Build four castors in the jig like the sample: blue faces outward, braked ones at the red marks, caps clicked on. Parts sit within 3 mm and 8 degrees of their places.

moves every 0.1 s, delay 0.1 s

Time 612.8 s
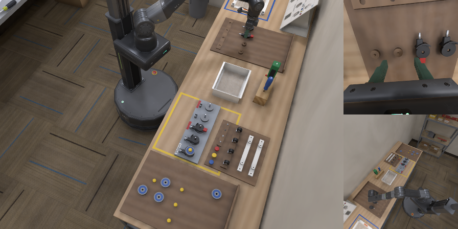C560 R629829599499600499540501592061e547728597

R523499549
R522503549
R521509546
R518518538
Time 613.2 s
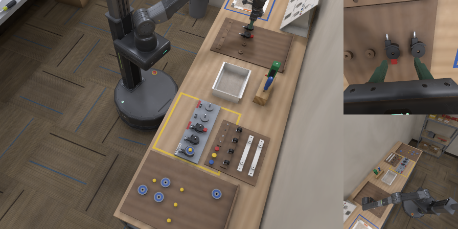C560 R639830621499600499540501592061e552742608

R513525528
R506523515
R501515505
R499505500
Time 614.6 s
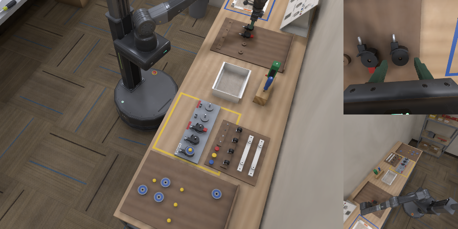C560 R643841628499600500539500592061e556754613

hold
R498502500
R497505500500501499500
R497510500
R498513500500501500500
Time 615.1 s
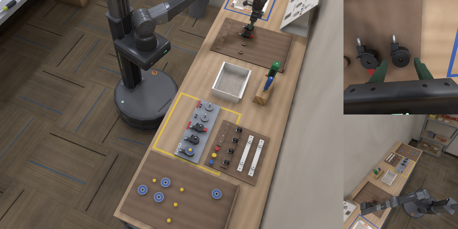C560 R642843628500600500540500592061e556754613

R498512500
R498507500
R499502500
hold
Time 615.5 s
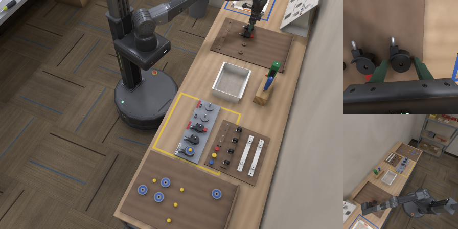C560 R642847629500600500540500592061e556756613

hold
R498498500500500500469
hold
hold
hold
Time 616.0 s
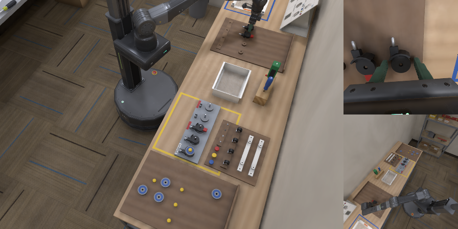C560 R642847629499600500540501592044e556756613

R499499499
hold
hold
R499499500
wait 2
R499493500
R499485500
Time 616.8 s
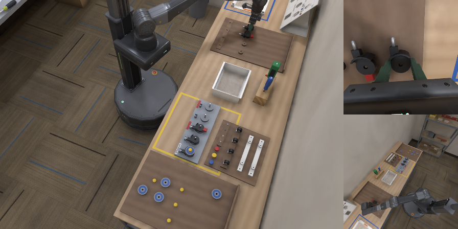C560 R642846629499600500540501592043e556756613

R497473498
R495464493
R490460482
R485464471
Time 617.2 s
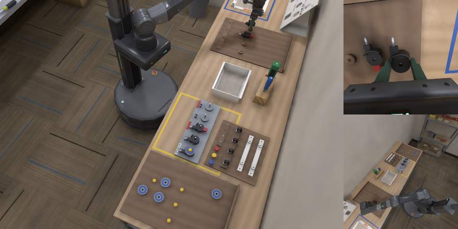C560 R640833625500600500540500592043e553745610

R479474460
R475486453500500500500
R474493452
R474497453
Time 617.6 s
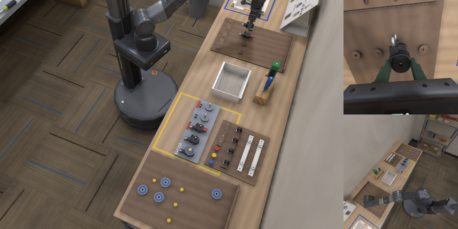C560 R631825605500600500540500592043e546728600

R474499453
R474499453
R474497452
R474497451
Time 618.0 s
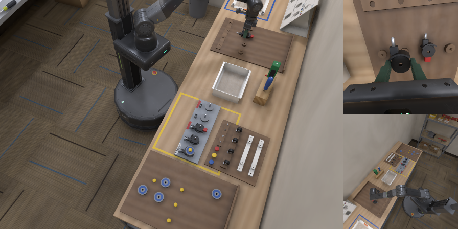C560 R620825584500600500540500592043e541718589

R473498451
R473500451
R474500452
R475500453
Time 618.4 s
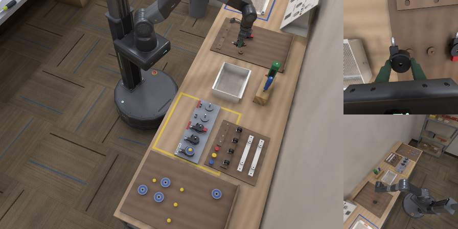C560 R609825563500600500540500592043e536712578

R475500454
R476500453
R475498452
R474497452
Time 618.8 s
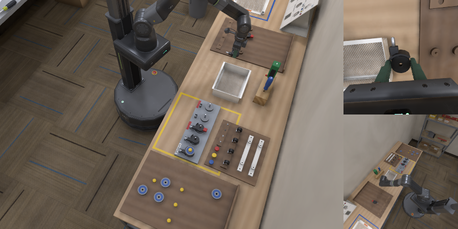C560 R599826542500600500540500592043e531708567

R474497452
R474498451
R475499452
R474500453
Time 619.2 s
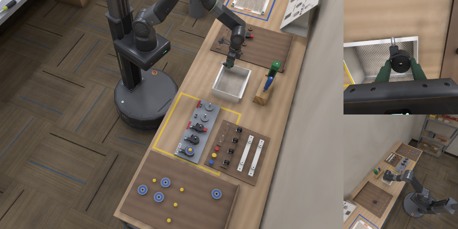C560 R588825520500600500540500592043e527706556

R474500453
R474500453
R473501454
R473501455
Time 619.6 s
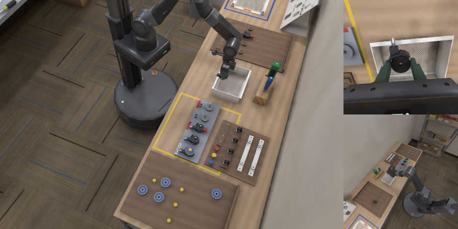C560 R577826499500600500540500592043e523707545

R473499454
R473498453
R474499454
R475500455
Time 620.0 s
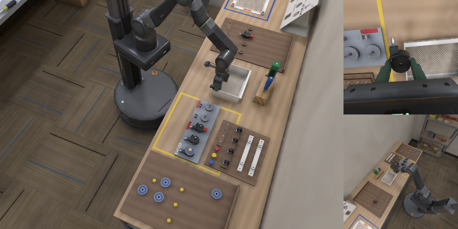C560 R566826479500600500540500592043e518709534

R475500454
R476501453
R477504454
R477508456
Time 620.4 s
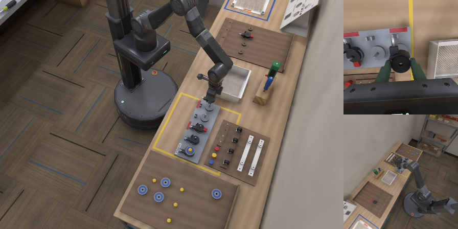C560 R555827458500600500540500592043e515714521

R482515464
R488520474
R494518486
R499511496
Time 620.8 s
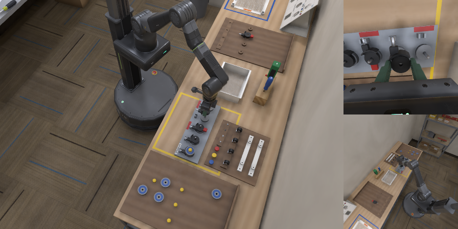C560 R550834446500600500540500592043e514722512

R501504500
R500501501
hold
hold
hold
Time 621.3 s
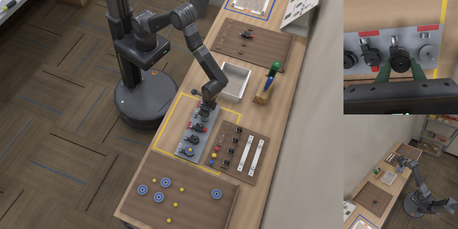C560 R550836445500600500540500592043e515722512

hold
R500499502
R501499503
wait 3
R499499500
R499500499
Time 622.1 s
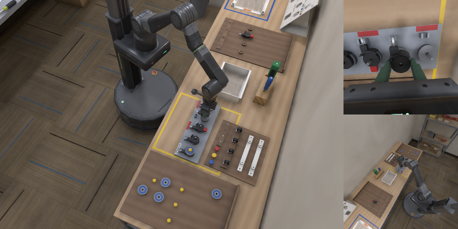C560 R550836446500600500540500592043e515722512

R499501499
R499501499
R499502500
R499502501
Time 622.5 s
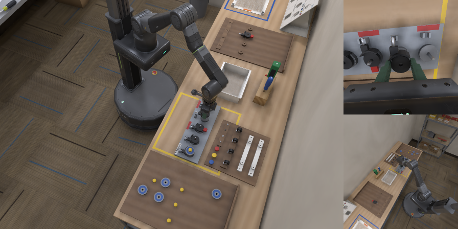C560 R550837445500600500540500592043e515723511

R499502501
R499502500
hold
hold
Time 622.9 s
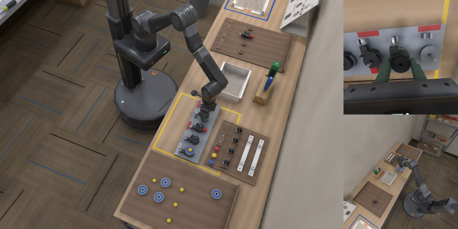C560 R550838445500600500540500592043e515724511

hold
R500502501
R500507502
R500512502
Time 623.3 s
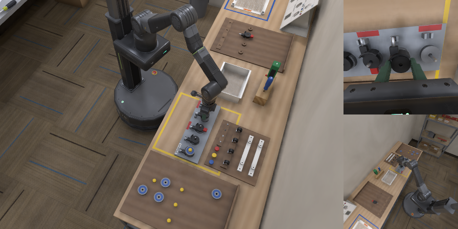C560 R550840445500600500540500592043e516724510

R499514501
R499511501
R500506501
R501502501
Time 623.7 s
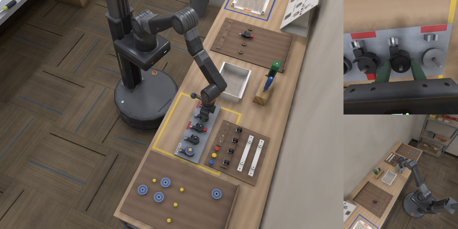C560 R550845445500600500540500592043e517727509

R500501501500499500515
R500500501500500500513
hold
hold
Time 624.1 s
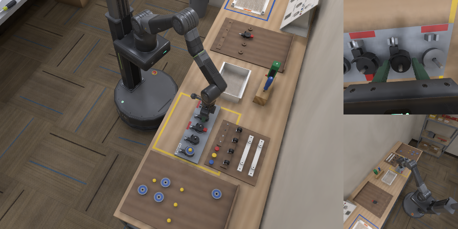C560 R550845445500600500540500592058e517727509

hold
hold
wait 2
R500492501
R500484502
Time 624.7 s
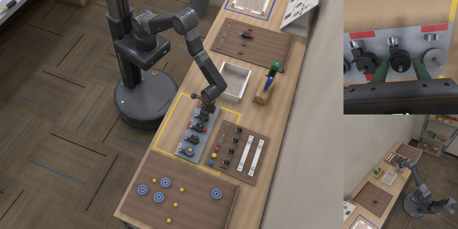C560 R550844445500600500540500592056e517727509

R500473503
R501466507500500500505
R508468520
R517476535
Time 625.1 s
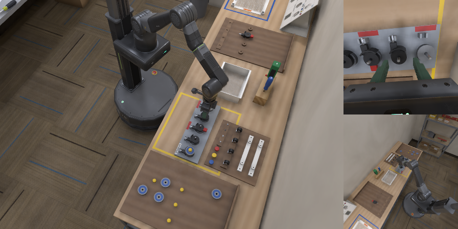C560 R552831449500600500540500592056e515719515

R523486543
R525493545
R524497548
R523499550
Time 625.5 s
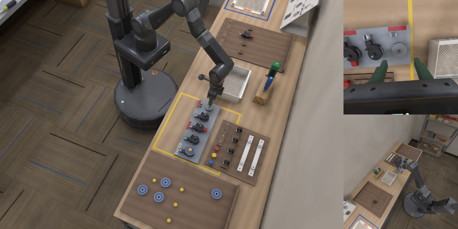C560 R562828469500600500540500592061e518712528

R523501550
R524502549
R525500549
R524498550
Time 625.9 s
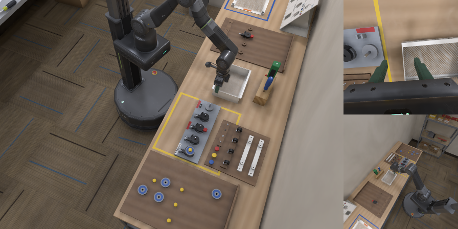C560 R573828490500600500540501592061e522709540

R524498550
R524498549
R525498548
R526498547
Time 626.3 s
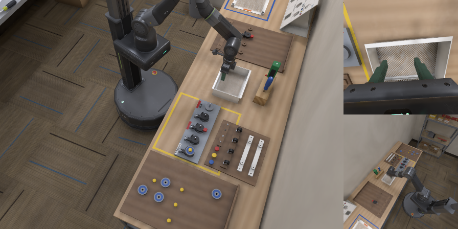C560 R584827512500600499540501592061e526707552

R526498547
R526498548501499499500
R526499549
R526500548
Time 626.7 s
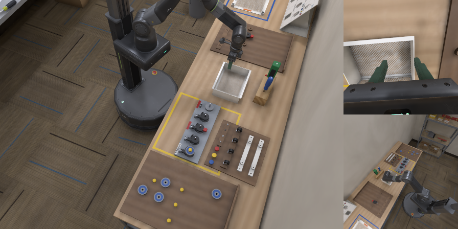C560 R596827534500600500539500592061e531709563

R524501548500500500500
R522501548
R523499548
R525498547
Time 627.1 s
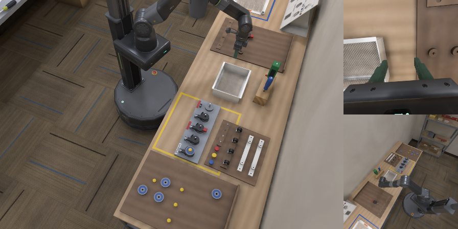C560 R607828555500600499539501592061e536712574

R524500548
R523500548
R523499549
R525498549
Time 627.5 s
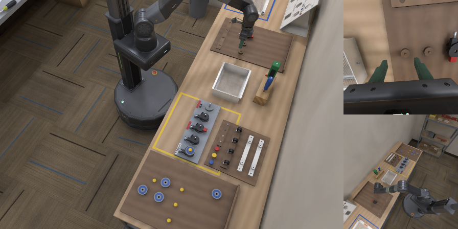C560 R617828577500600500539501592061e541717585

R525500549
R524502549
R523505548
R521510545
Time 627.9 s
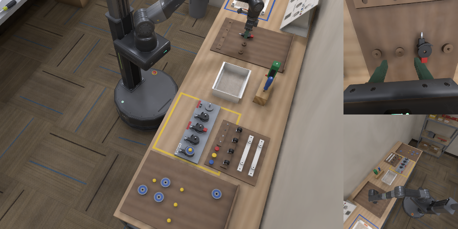C560 R629829598500600500539501592061e546727596

R518518536
R513523526
R507521513
R502515504
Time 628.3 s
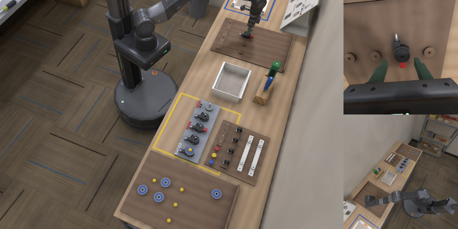C560 R635838610499600500539501592061e552738603

R499507500
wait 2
R499499500
hold
R499499499
R498499499
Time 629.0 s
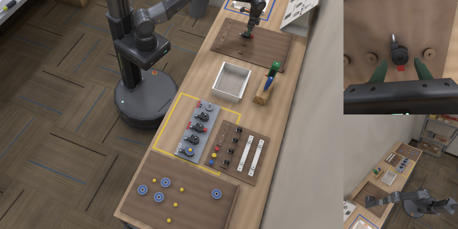C560 R635840610500600500539500592061e552739603

R498499499
hold
hold
R499502500
R498507500
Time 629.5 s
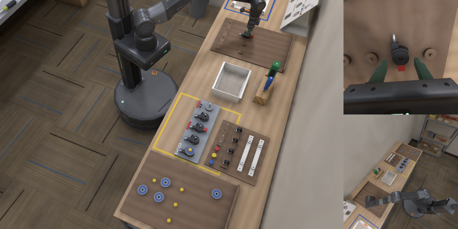C560 R635840610500600500539500592061e552739603

R498512500
R498514500500501500500
R499510500
R499505500
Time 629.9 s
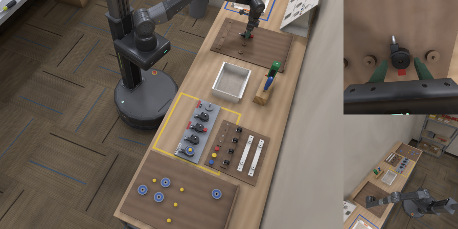C560 R635846610500600500540500592061e554742604

R499502500
hold
hold
R498498500500500500469
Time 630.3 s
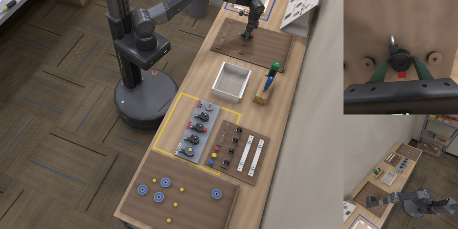C560 R635847610500600500540500592061e554743604

hold
R499499500
hold
hold
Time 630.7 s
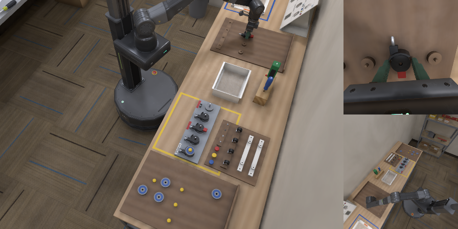C560 R635847610500600500540500592043e554743604

hold
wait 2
R499493499
R498485498
R496470496
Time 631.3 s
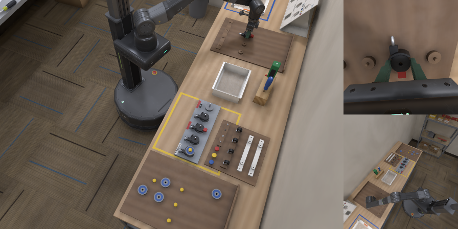C560 R634844610500600500540500592043e553741603

R493459491
R486457479
R479465467
R475478458
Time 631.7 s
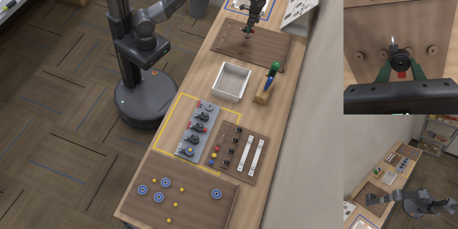C560 R629828601500600500540500592043e546727598

R474490454
R474496452
R474498451
R473499450
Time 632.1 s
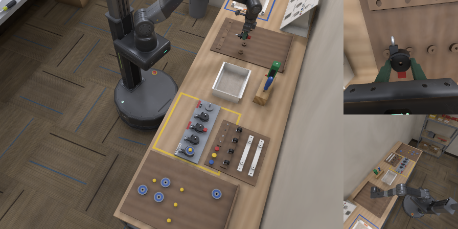C560 R618825580500600500540500592043e540717587

R473499450
R472499450
R472499450
R474499451
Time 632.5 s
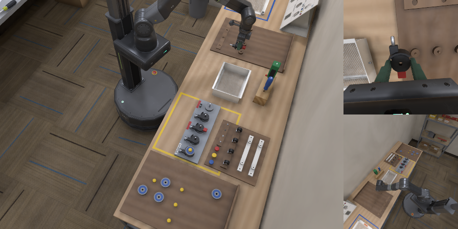C560 R607826558500600500540500592043e535711575

R475499451
R475499451
R474499451
R473499450
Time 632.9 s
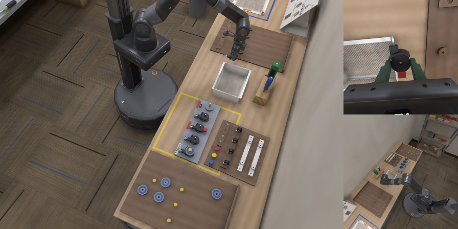C560 R596826536500600500540500592043e530708564

R472499450
R473499451
R475498453
R475498453
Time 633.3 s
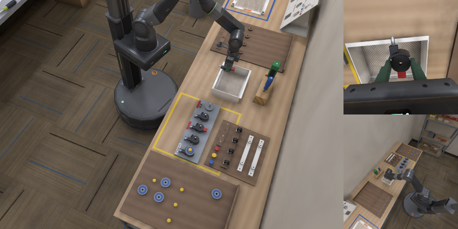C560 R585825514500600500540500592043e526707553

R474498452
R473499450
R473499449
R473500451
